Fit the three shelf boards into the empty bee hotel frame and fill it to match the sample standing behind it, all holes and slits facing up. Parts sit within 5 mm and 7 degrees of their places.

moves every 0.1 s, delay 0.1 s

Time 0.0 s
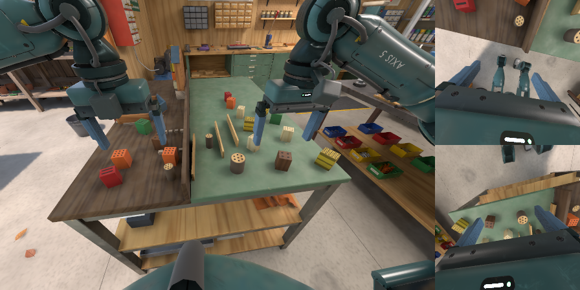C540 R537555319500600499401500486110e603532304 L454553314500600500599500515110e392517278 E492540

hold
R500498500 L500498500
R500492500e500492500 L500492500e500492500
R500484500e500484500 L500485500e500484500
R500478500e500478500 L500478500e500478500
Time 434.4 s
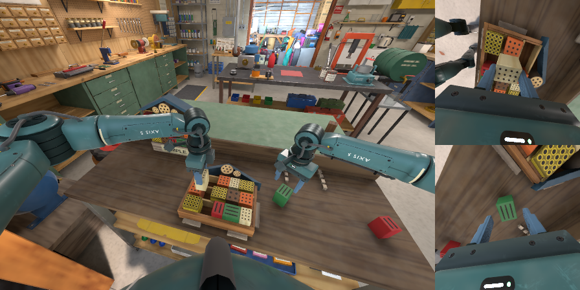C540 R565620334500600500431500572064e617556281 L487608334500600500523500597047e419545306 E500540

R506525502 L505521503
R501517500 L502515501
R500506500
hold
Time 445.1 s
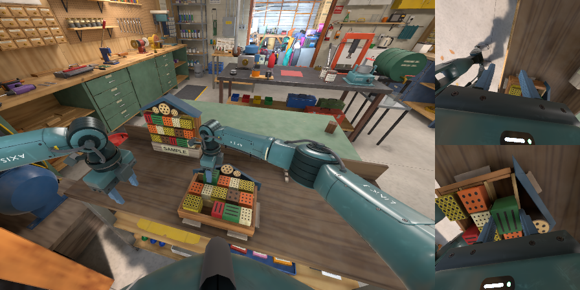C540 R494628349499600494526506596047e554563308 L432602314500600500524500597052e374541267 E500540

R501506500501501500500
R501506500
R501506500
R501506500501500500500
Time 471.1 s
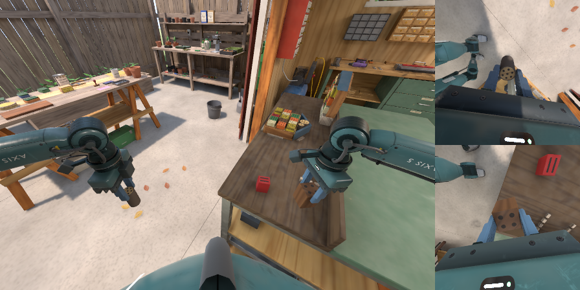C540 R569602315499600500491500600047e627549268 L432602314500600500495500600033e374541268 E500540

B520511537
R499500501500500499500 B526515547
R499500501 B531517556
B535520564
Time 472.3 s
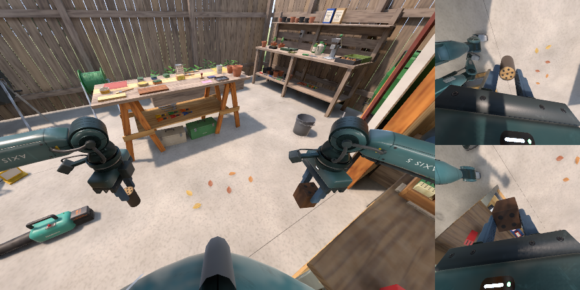C540 R569602315500600500491500600047e628549267 L432603314500600500495500600033e374541267 E500540

B531518558
B526514548
B521511537
B514507526
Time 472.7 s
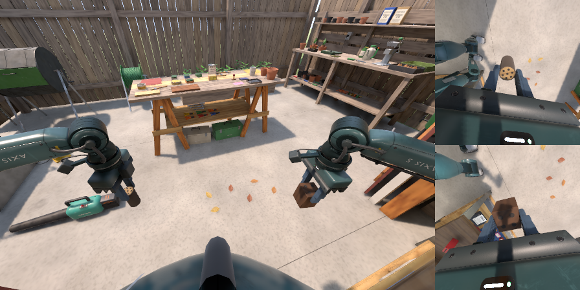C540 R569602315500600500491500600047e628549267 L432603314500600500495500600033e375541267 E500540

B508504515
B503501504
B504501495
B508501489
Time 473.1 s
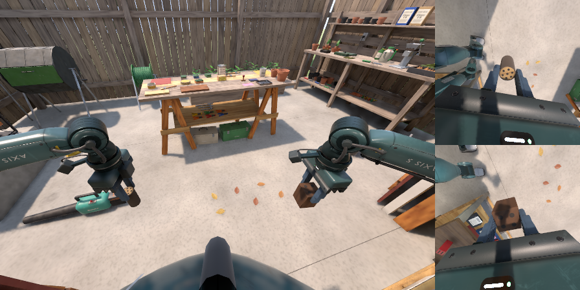C540 R569602315500600500491500600047e627549268 L432602314500600500495500600033e374541268 E500540

B514502485
B519503480
B523503474
B528504469
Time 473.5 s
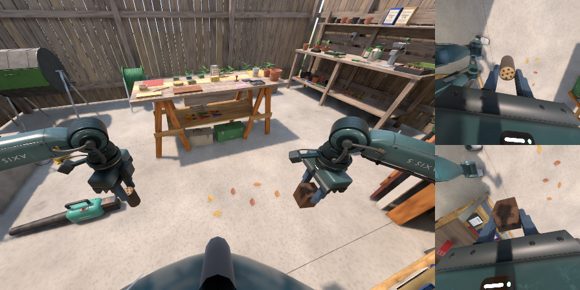C540 R569602315500600500491500600047e628549268 L432602314500600500495500600033e374541268 E500540

B532504464
B536504459
B540504454
B545505450
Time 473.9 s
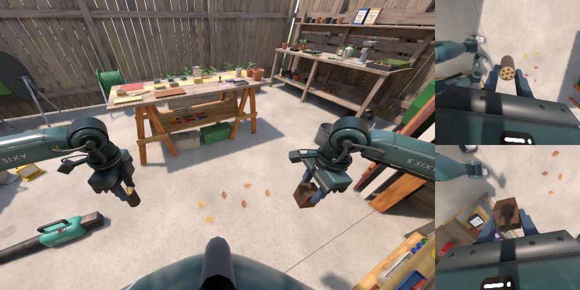C540 R569602315500600500491500600047e628549268 L432602314500600500495500600033e374541268 E500540

B549506445
B552506442
B555505438
B558505435
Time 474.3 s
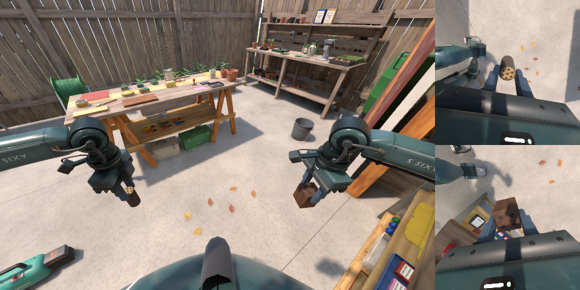C540 R569602315500600500491500600047e628549267 L432602314500600500495500600033e375541268 E500540

B561505430
B564506427
B567506424
B569506422
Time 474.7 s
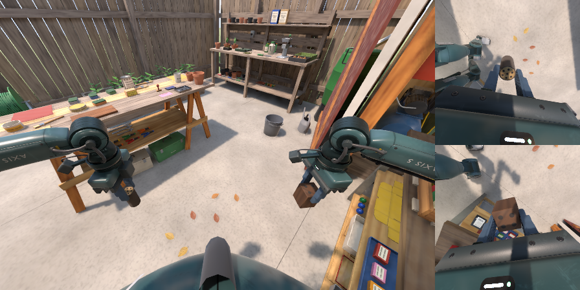C540 R569602315500600500491500600047e628549267 L432602314500600500495500600033e375541268 E500540

B571506419
B574506417
B574506417
B575506415
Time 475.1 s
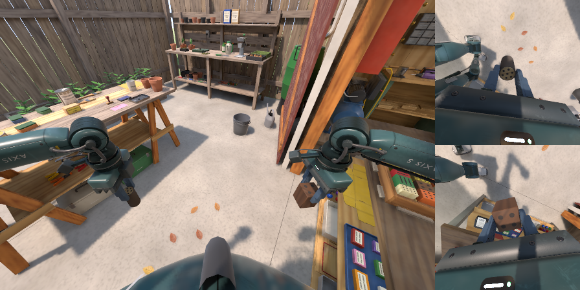C540 R569602315500600500491500600047e628549267 L432603314500600500495500600033e375541268 E500540

B576506414
B577506413
B578506412
B577506413
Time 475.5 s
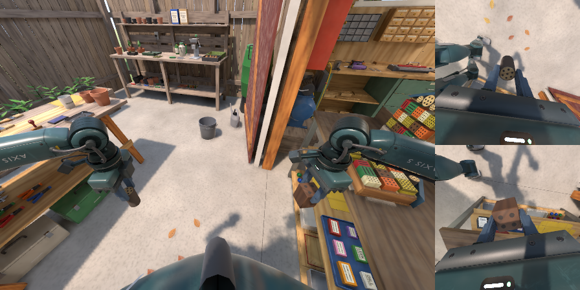C540 R569602315500600500491500600047e628549267 L432603314500600500495500600033e375541268 E500540

B577506413
B578505412
B577505413
B576506414
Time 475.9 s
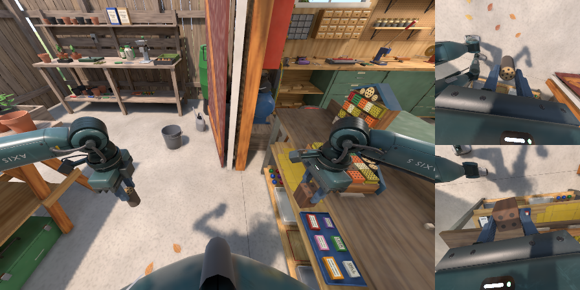C540 R569602315500600500491500600047e628549267 L432603314500600500495500600033e375541268 E500540

B573506417
B571506419
B569506422
B568506423
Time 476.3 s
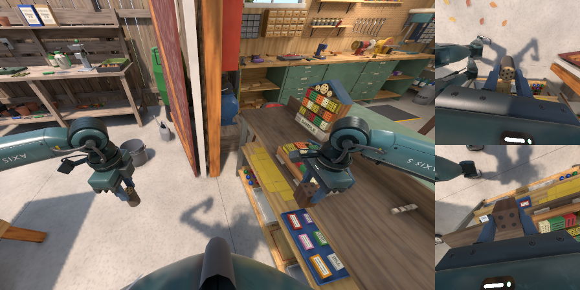C540 R569602315500600500491500600047e628549267 L432602314500600500495500600033e374541268 E500540

B566506426
B563506428
B559506433
B556505436
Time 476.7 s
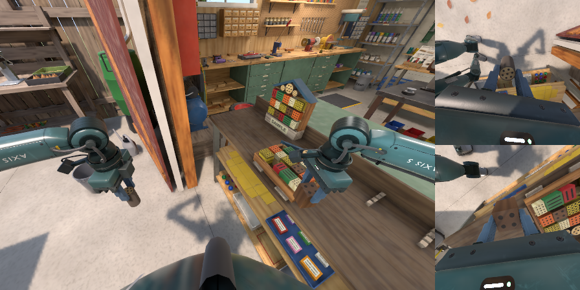C540 R569602315500600500491500600047e628549267 L432602314500600500495500600033e374541268 E500540

B553505441
B550505443
B546505448
B541505453
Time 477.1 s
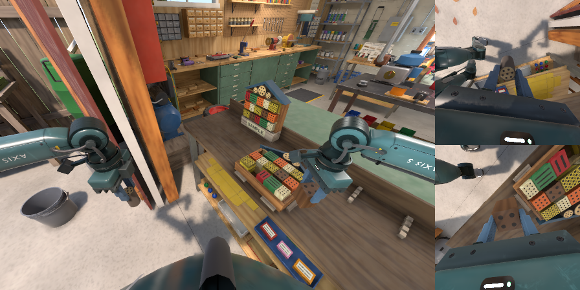C540 R569602315500600500491500600047e628549267 L432603314500600500495500600033e374541267 E500540

B538505457
B533504463
B529504467
B525503472
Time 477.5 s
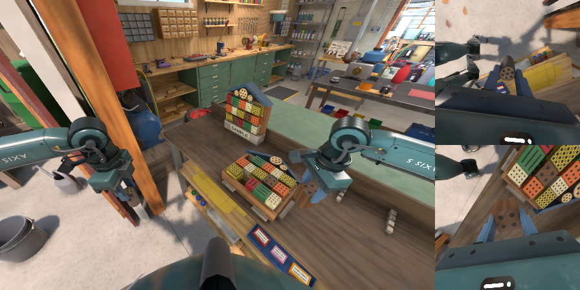C540 R569602315500600500491500600047e628549267 L432602314500600500495500600033e374541267 E500540

B520503477
B515502483
B510502488
B506501493
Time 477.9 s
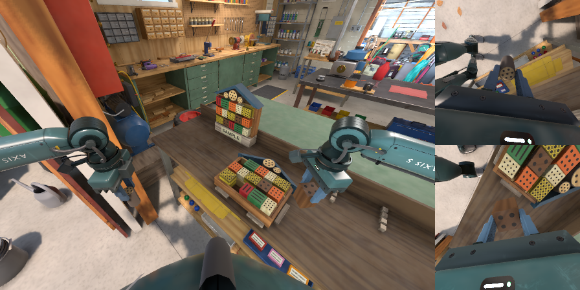C540 R569602315500600500491500600047e628549267 L432602314500600500495500600033e374541268 E500540

hold
hold
hold
B501501498
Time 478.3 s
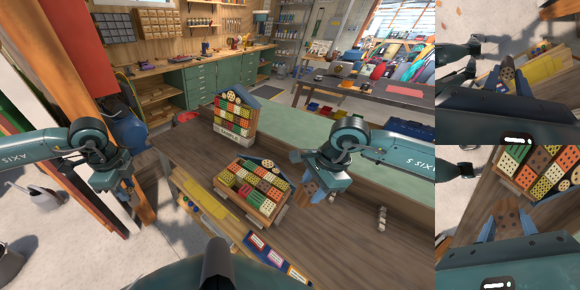C540 R569602315500600500491500600047e628549268 L432602314500600500495500600033e374541268 E500540

B503504491
B506510480
B509515469
B513520458
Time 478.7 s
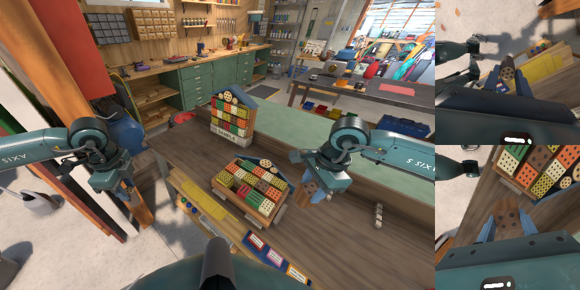C540 R569602315500600500491500600047e627549268 L432602314500600500495500600033e374541268 E500540

B516524449
B519529441
B521532434
B523534429
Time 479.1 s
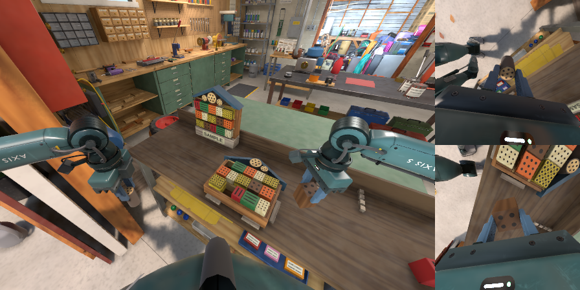C540 R569602315500600500491500600047e628549268 L432602314500600500495500600033e374541268 E500540

B524535426
B525535424
B525536423
B524535424
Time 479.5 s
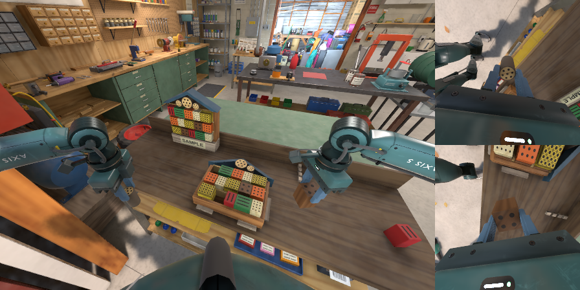C540 R569602315500600500491500600047e628549267 L432602314500600500495500600033e374541268 E500540

B523534428
B521532433
B519529439
B517525446
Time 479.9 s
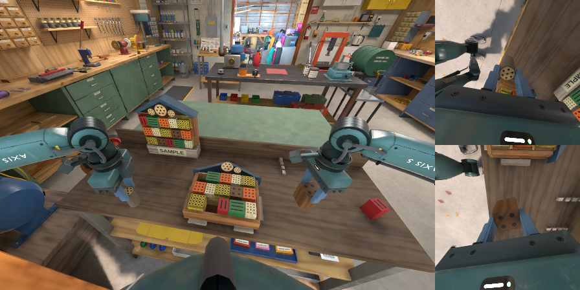C540 R569602315500600500491500600047e628549267 L432602314500600500495500600033e374541268 E500540

B514521455
B511517465
B507512475
B503506487
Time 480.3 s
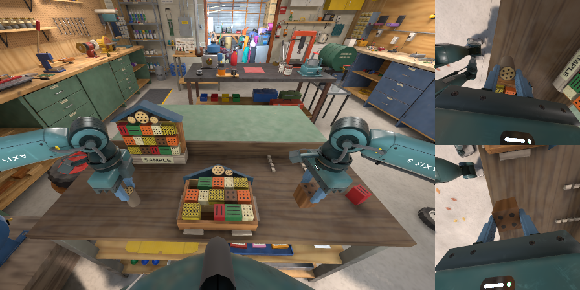C540 R569602315500600500491500600047e628549267 L432603314500600500495500600033e375541268 E500540

hold
hold
hold
hold
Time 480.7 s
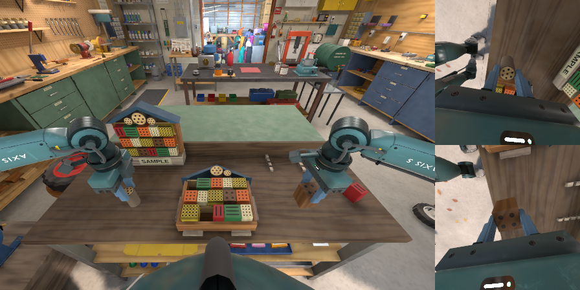C540 R569602315500600500491500600047e628549267 L432602314500600500495500600033e374541268 E500540

R486501500 L490500496
R471501500500501500500 L480500492
R457502499 L470500489
R450502499500502500500 L467500488
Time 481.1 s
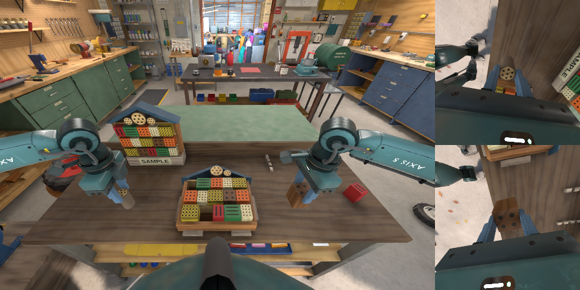C540 R559603315500600500492500600047e623551275 L425602311500600500495500600033e371541260 E500540

R449503499 L472500489
R448503500 L479500492
R449503500500501501500 L489500496500500500500
R449503500500502501500
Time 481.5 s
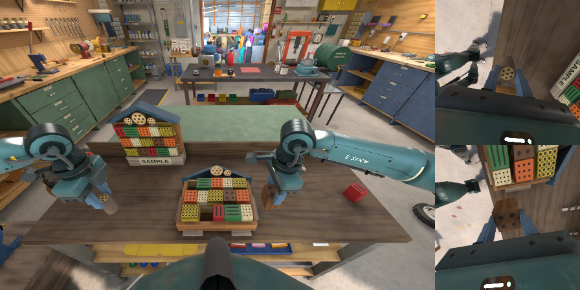C540 R537604314500600500494500600047e608556291 L416602308500600500495500600033e368541251 E500540

R448503499
R449502499501502500500
R448502500
R449503500500502501500
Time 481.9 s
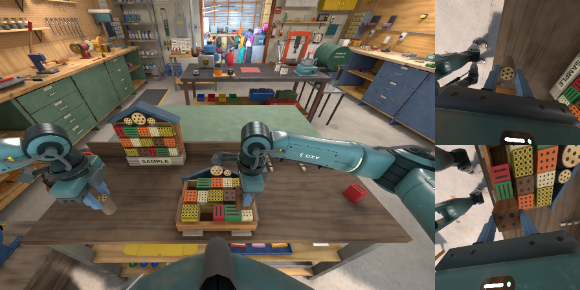C540 R516606314500600500496500600047e589559302 L416602308500600500495500600033e368541251 E500540

R448503499
R450503499500501501500
R457506499501501500500
R467511500
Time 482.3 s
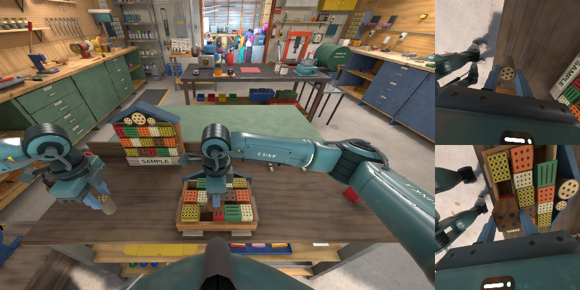C540 R495607313500600500498500600047e570560308 L416602308500600500495500600033e368541251 E500540

R480518500500501501500
R492521500
R499514500
hold
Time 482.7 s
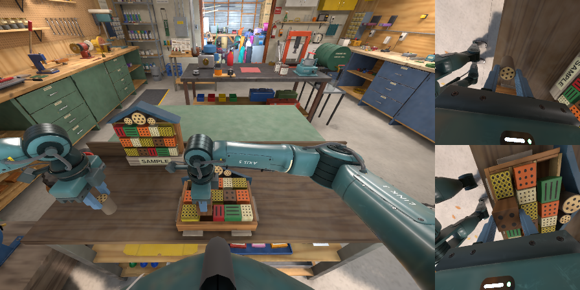C540 R490615313499600500499500600047e565564307 L416602308500600500495500600033e368541251 E500540

R500500500
hold
R500500500
R500502500501500500500
R501504499501501500500
R501505499501501500500
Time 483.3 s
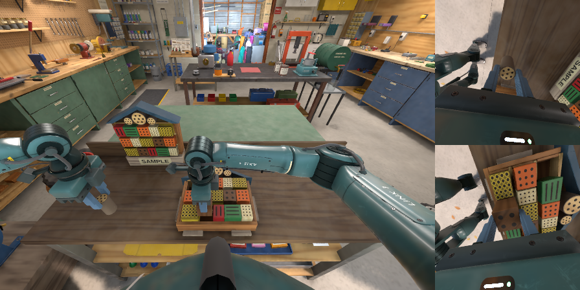C540 R490615313499600501499499600047e565564307 L416602308500600500495500600033e368541251 E500540

R501505500502501500500
R500506500502500500500
R500506499502500500500
R500505499
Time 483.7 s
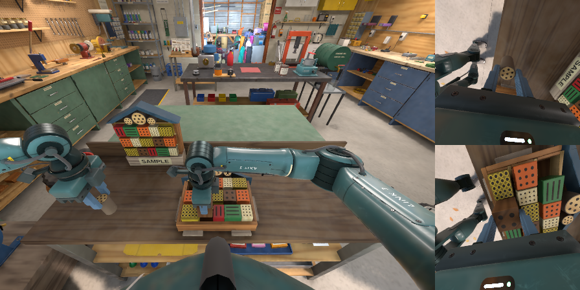C540 R490618313499600503500497600047e565565307 L416602308500600500495500600033e368541251 E500540

R500505499502500500500
R500506500
R500506500501500500500
R500505500501500500500
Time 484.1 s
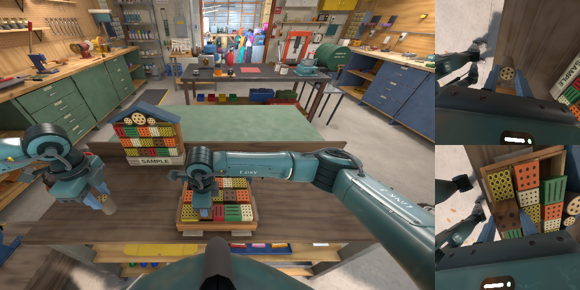C540 R490620313499600505500495600047e565566306 L416602308500600500495500600033e368541251 E500540

R500505499
R500506499
R500505499
R500503498
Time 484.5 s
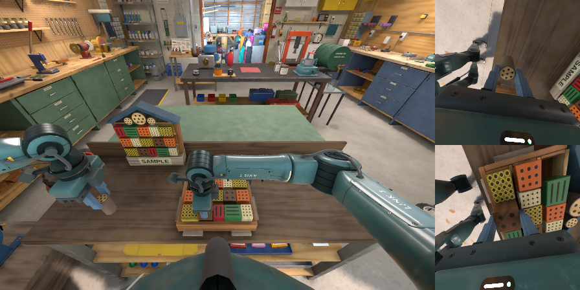C540 R490623313499600506500494600047e565567306 L416602308500600500495500600033e368541251 E500540

R500503498
R500504499
R500506500499500500500
R500506500498500500500
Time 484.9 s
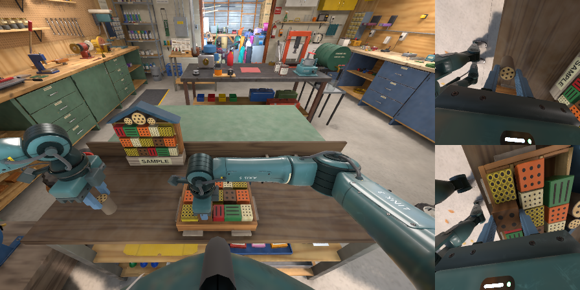C540 R490624312499600506500494600047e565568306 L416602308500600500495500600033e368541251 E500540

R500506500
R500505500499500500500
R500505500
R500506500499500500500
